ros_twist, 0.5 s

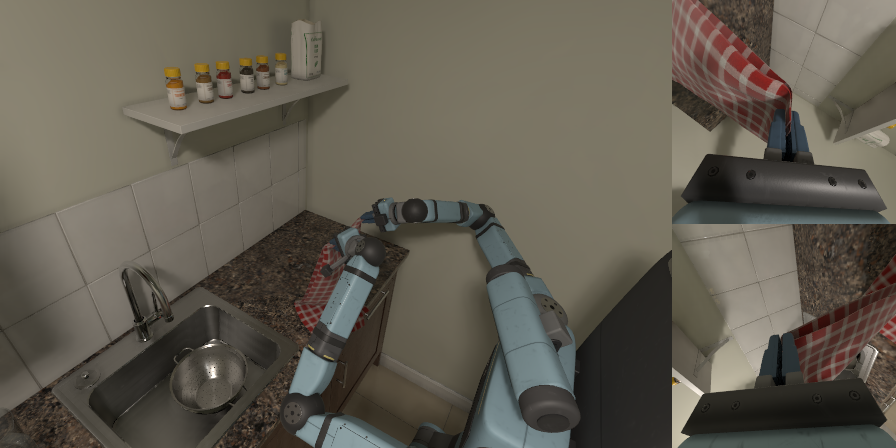R 615 -255 1308, 88 0 -47, -47 1 -88, 3. L 620 -81 1307, 80 -42 -42, 46 0 89, 3. Camera 200 655 1921, 42 -72 -54, -84 -53 6

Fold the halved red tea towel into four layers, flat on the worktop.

right_twist: {linear: {x: -0.001, y: -0.001, z: 0.091}, angular: {x: 0.00, y: 0.00, z: 0.00}}
right_gripper: {position: 0.000}
left_twist: {linear: {x: 0.000, y: 0.000, z: 0.090}, angular: {x: 0.00, y: 0.00, z: 0.00}}
left_gripper: {position: 0.000}
